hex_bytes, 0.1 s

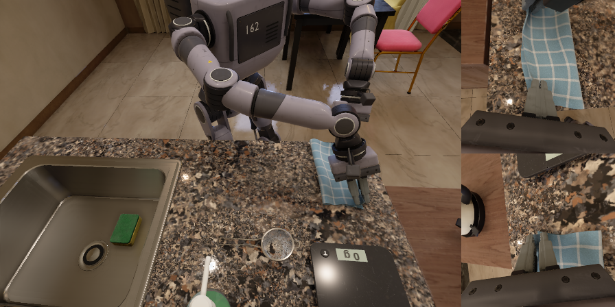R 294 513 288, 33 84 -42, -93 37 1, 11. L 305 509 465, -15 81 -56, -96 2 29, 2. Camera 1452, -4 75 66, 100 6 0

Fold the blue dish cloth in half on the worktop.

800800800800800800CA3800800800800800800CA5
